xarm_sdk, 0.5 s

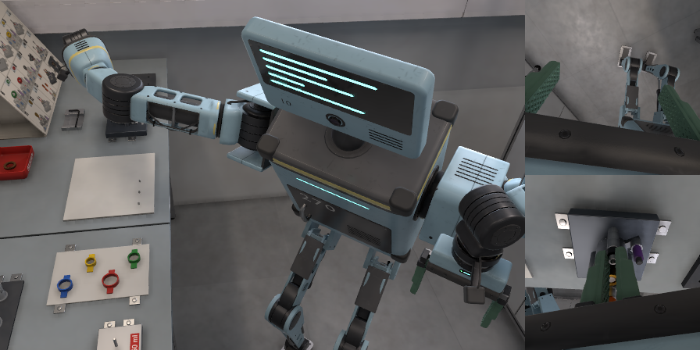R 55 -804 86, -14 16 -98, -54 -84 -6, 9. L 319 292 244, 0 0 -100, 0 -100 0, 110. Base. Camera 909 260 951, -65 -38 -66, -53 85 3
right.set_servo_cartesian([54.8, -803.5, 86.4, -176.6, 11.7, -32.0])
right.set_gripper_position(68)
left.set_servo_cartesian([318.6, 291.8, 244.0, 180.0, 0.0, 0.0])
left.set_gripper_position(850)
base.move(0.0, 0.0, 0.0)

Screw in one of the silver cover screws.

right.set_servo_cartesian([52.2, -805.6, 86.3, -185.5, 10.8, -75.9])
right.set_gripper_position(184)
base.move(0.0, 0.1, 0.0)
